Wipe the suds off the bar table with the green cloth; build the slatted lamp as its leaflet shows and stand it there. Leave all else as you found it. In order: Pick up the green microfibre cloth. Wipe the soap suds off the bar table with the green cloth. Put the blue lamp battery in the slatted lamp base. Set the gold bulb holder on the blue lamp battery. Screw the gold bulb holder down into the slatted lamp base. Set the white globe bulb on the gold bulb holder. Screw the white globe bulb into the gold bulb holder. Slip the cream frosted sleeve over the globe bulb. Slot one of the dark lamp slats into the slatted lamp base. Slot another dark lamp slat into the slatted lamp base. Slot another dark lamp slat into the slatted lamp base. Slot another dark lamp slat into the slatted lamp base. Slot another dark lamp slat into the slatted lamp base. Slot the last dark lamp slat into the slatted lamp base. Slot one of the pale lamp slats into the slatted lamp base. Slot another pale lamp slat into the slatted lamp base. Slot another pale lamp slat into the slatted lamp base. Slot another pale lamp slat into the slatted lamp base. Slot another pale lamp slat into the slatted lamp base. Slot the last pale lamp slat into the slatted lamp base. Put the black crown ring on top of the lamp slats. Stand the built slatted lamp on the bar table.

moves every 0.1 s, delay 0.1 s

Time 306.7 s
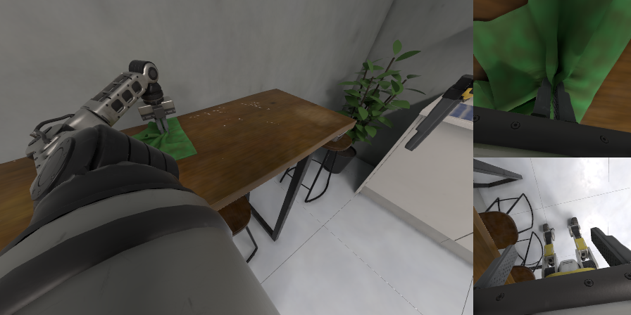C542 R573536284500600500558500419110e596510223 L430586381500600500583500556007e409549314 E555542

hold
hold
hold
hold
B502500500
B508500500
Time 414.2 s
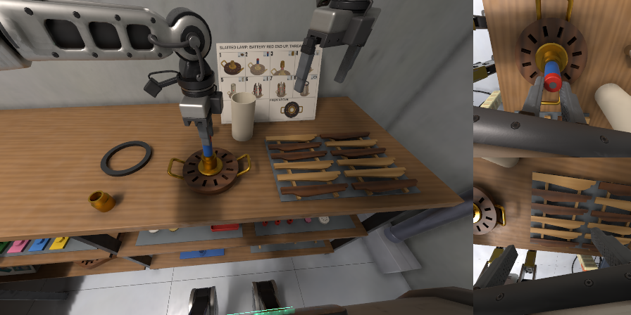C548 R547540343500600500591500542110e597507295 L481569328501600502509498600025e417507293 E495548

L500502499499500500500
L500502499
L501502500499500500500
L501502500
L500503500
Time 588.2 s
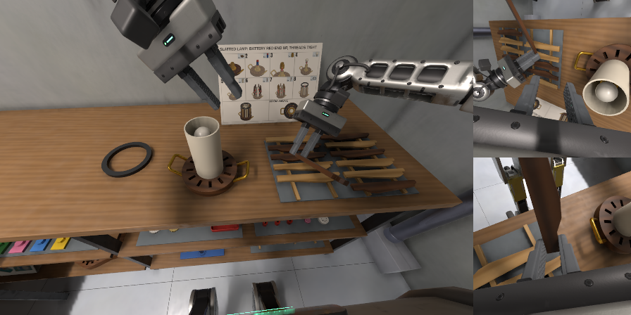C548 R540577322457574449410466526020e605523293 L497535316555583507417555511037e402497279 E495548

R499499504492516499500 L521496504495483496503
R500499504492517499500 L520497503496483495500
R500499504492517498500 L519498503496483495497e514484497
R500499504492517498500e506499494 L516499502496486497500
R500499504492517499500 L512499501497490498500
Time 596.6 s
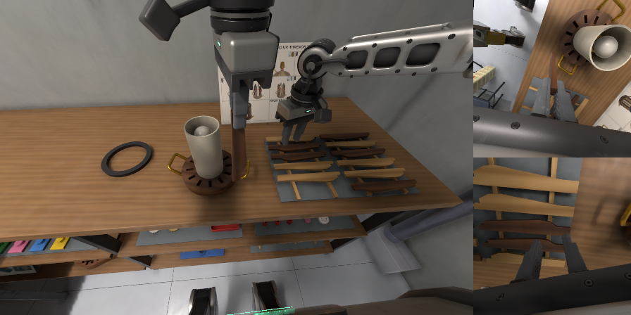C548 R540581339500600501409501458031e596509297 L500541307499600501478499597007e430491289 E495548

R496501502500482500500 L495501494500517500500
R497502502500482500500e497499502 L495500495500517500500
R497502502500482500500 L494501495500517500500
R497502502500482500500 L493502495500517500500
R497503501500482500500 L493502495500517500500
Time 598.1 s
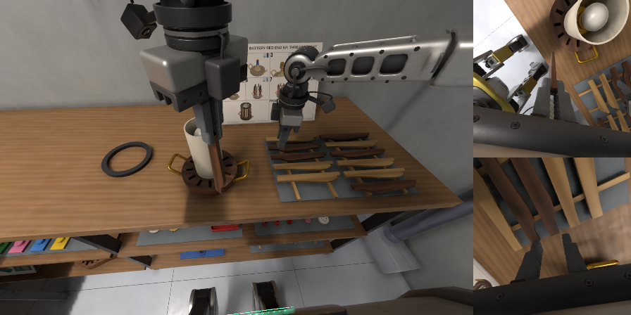C548 R534584343500600501495501400031e591514302 L489543300500600500571500571007e418500291 E495548

R498511500500490500500 L492501498500517500500
R499517499e497505503 L493501498500517500500
R500516500 L493501498500517500500
R500510500500500500500 L493501498500517501500
R500505500 L493501499500517501500
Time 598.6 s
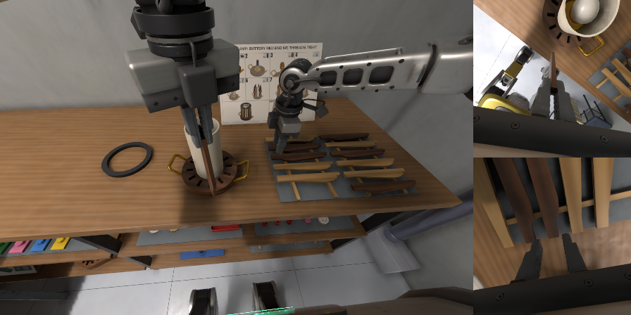C548 R533591343500600500507500400031e589517303 L485544298500600501590500545007e415503290 E495548

L494501501500517500500
L496502504499517500500e496504499
L498502506499516500500
L499502507500509500500
L498502508
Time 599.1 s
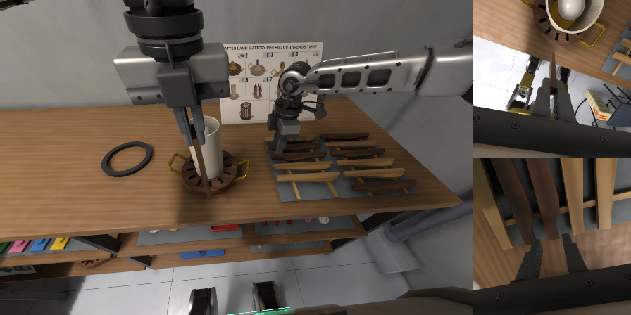C548 R533591343500600500508500400031e590517303 L483545300500600500599500517007e413505290 E495548

L498502507
L499502507500500500500
L499503507
L499503507
L499503507
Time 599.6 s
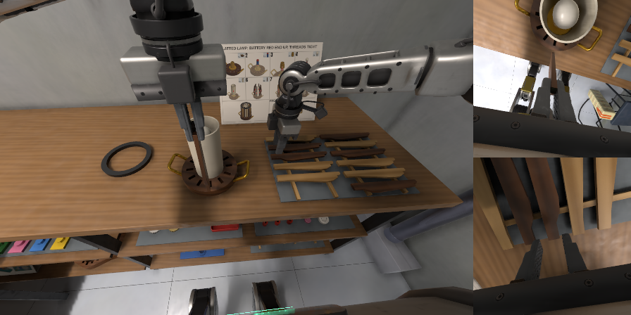C548 R533591343500600500508500400031e590517303 L482546304500600500599500515007e413507291 E495548

L499503507
L499503507
L499503507
L499503507
L499503507
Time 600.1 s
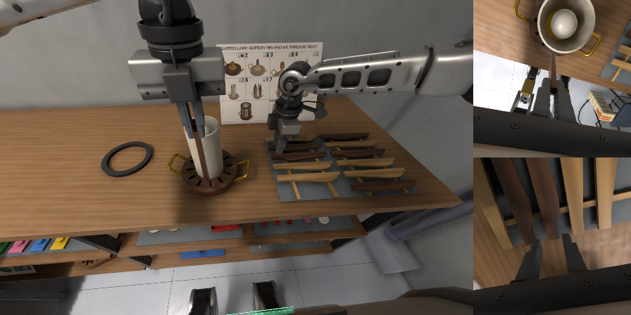C548 R533591343500600500508500400031e590517303 L481547307500600500599500515007e413508291 E495548

L500504507
L500504506
L500502504
hold
L500500500
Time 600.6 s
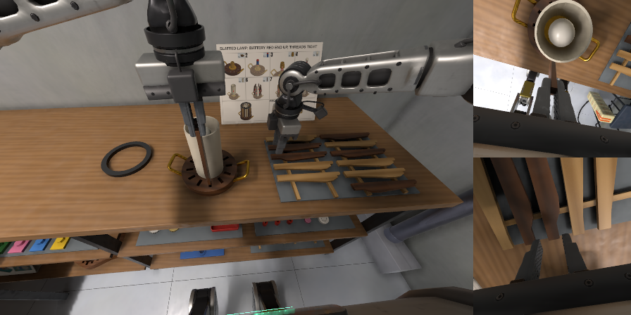C548 R533591343500600500508500400031e590517303 L481549311500600500599500515007e413509292 E495548

hold
hold
L500502503
L499503505
L499504504
L499505503
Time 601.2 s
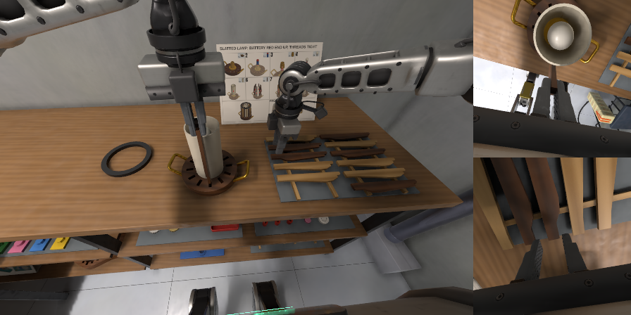C548 R533591343500600500508500400031e589517303 L481550312500600500599500515007e413510292 E495548

L500504501
L500503500
hold
L500501500
hold
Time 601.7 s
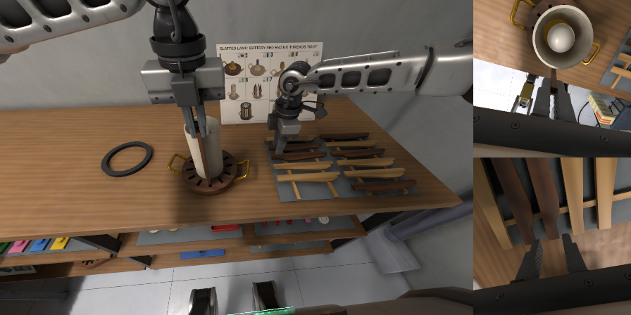C548 R533591343500600500508500400031e590517303 L481552313500600500599500515007e413511292 E495548

hold
L500501499500501500500
L501502499
L501503500
L501503500500501501500
hold
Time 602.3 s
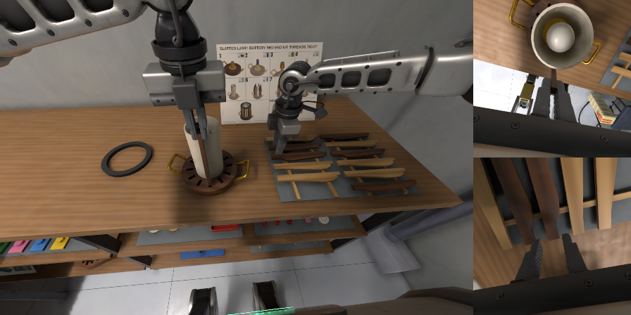C548 R533591343500600500508500400031e590517303 L481553312500600500599500514007e413511292 E495548

L500500500500500500500
hold
hold
hold
L500500499
L500501499499500500500
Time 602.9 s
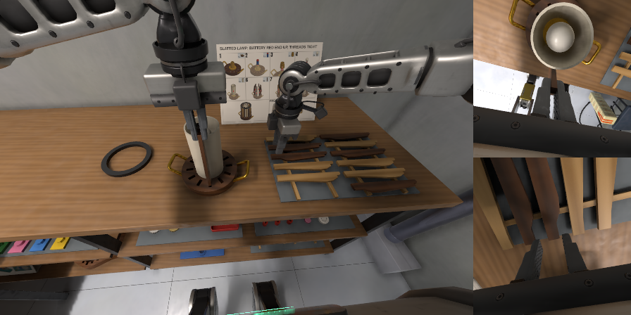C548 R533591343500600500508500400031e589517303 L481553312499600500599501514007e413511292 E495548

L500502499
L500503500
L500504500
L500504500
L500504500
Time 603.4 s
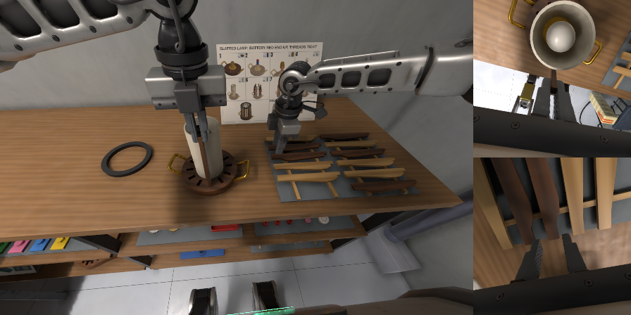C548 R533591343500600500508500400031e590517303 L481555312499600500599501514007e413512293 E495548

L500503500
L500503500
L500503500
L500503499
L500503499
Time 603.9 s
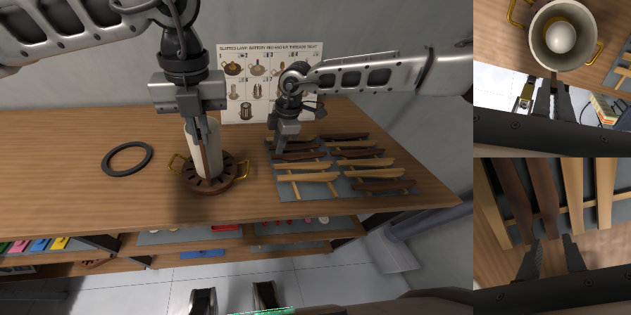C548 R533591343500600500508500400031e590517303 L481557312499600500599501514007e413513293 E495548

L500504500
L500504500
L500503500
L500503500
L500503500
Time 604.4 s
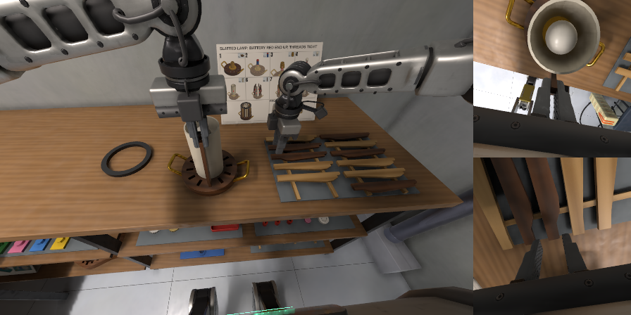C548 R533591343500600500508500400031e590517303 L481558312499600500599501514007e413514293 E495548

L500503500
L500503500
L500504499
L500504499
L500503499
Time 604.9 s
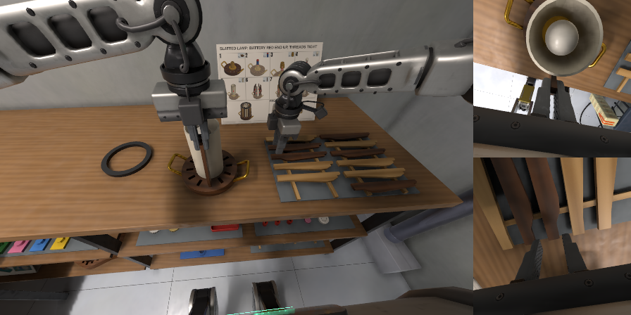C548 R533591343500600500508500400031e590517303 L481560312499600500599501514007e413515293 E495548

L500500500
hold
hold
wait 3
L500502500
L500504499
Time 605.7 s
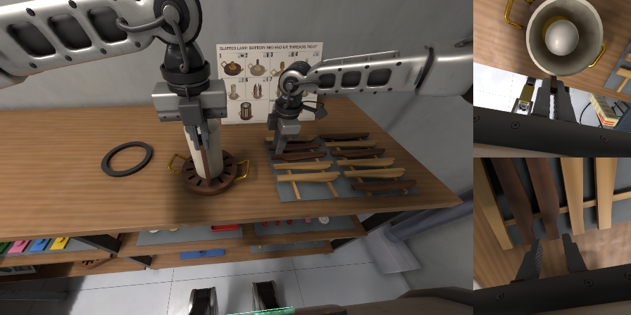C548 R533591343500600500508500400031e590517303 L481560312499600500599501514007e413515293 E495548

L500506500
L500508500
L500509500
hold
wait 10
L500499501
